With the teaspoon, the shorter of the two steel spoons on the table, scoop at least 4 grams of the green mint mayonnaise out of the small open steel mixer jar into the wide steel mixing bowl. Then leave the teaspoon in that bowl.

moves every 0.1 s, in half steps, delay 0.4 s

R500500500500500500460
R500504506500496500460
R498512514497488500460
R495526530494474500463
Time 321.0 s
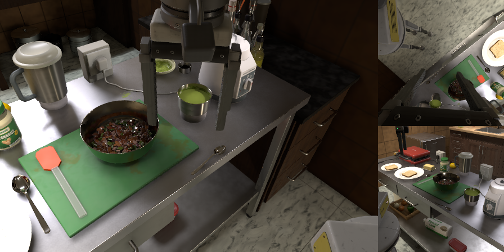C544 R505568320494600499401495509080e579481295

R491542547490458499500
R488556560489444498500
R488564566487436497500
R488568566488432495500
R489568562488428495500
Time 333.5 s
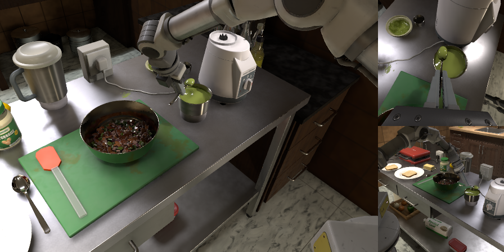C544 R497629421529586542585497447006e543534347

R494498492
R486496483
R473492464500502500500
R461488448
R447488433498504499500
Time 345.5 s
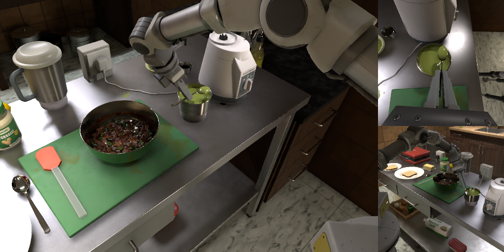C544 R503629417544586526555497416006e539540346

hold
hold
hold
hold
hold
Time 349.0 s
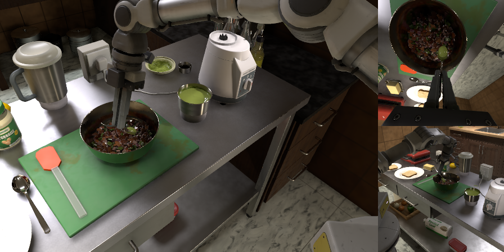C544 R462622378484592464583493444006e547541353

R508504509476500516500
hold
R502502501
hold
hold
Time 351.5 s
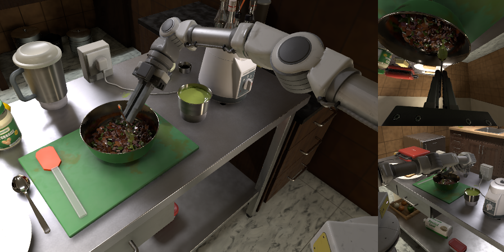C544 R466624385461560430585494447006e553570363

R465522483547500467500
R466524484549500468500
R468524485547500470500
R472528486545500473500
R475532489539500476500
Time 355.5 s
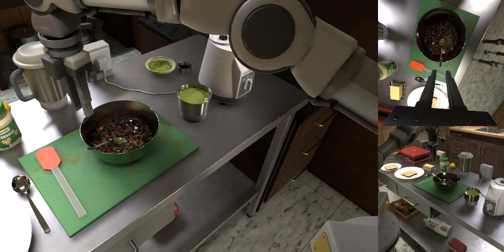C544 R446603368507600500581495442023e526541330

hold
hold
hold
hold
hold
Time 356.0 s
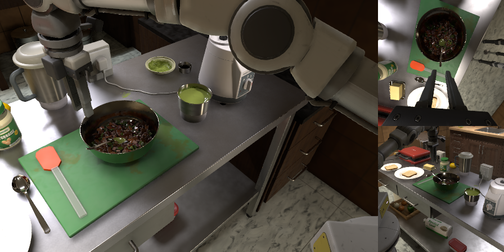C544 R446603368507600500581495442023e526541330

hold
hold
hold
hold
hold
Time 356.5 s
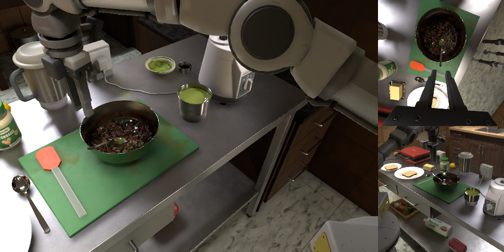C544 R446603368507600500581495442023e526541330

hold
hold
hold
hold
hold
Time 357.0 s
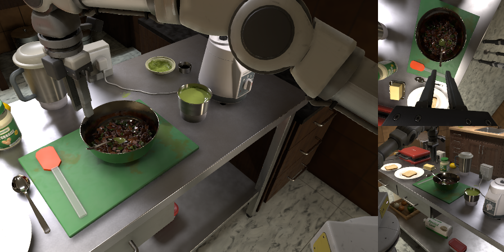C544 R446603368507600500581495442023e526541330

hold
hold
hold
hold
hold
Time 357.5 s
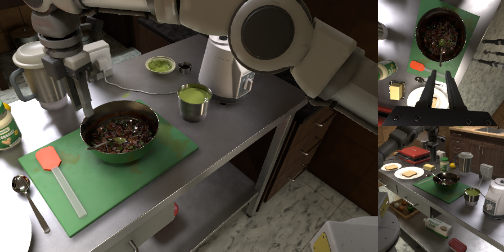C544 R446603368507600500581495442023e526541330

done
